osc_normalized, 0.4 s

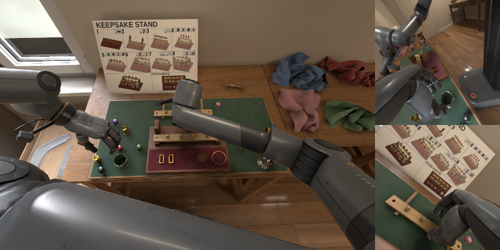R 541 139 70, 0 0 -100, 96 27 0, 38, tips 17 20 124, 26 74 125, 6 74 124, -15 74 121. L 275 329 128, -18 -1 -98, -29 96 4, 38, tips 17 -19 124, 26 -74 125, 6 -74 125, -15 -74 121. Base. Head 14 58. Camera 117 16 635, 51 13 -85, 24 -97 0

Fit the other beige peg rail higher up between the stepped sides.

[0.002, 0.002, 0.000, 0.000, 0.000, 0.000, 0.21, 0.000, 0.000, 0.000, 0.000, 0.000, 0.000, 0.000, 0.000, 0.000, 0.000, 0.000, 0.000, -0.183, 0.142, -0.263, 0.000, 0.013, -0.135, 0.21, 0.000, 0.000, 0.000, 0.000, 0.000, 0.000, 0.000, 0.000, 0.000, 0.000, 0.000, 0.000, 0.000, 0.000, 0.000, 0.000, 0.000]
